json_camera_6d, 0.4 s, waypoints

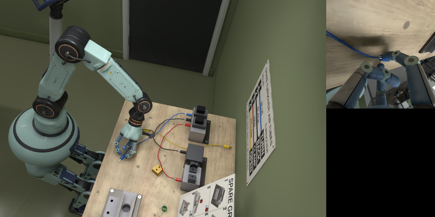R -169 195 1286, -33 87 36, -38 23 -90, 28, tips 0 28 102, 17 9 146, -17 10 146. Camera 1137, 10 -64 -76
{"arm": {"position": [-0.169, 0.195, 1.286], "rotation": [0.865, 0.432, -0.255, -0.379, 0.230, -0.897], "gripper": 0.028, "thumb": [0.000, 0.028, 0.102], "index": [0.017, 0.009, 0.146], "middle": [-0.017, 0.010, 0.146]}}

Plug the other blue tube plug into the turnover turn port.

{"arm": {"position": [-0.170, 0.200, 1.290], "rotation": [0.867, 0.428, -0.255, -0.378, 0.232, -0.896], "gripper": 0.028, "thumb": [0.000, 0.028, 0.102], "index": [0.016, 0.010, 0.148], "middle": [-0.017, 0.009, 0.146]}}
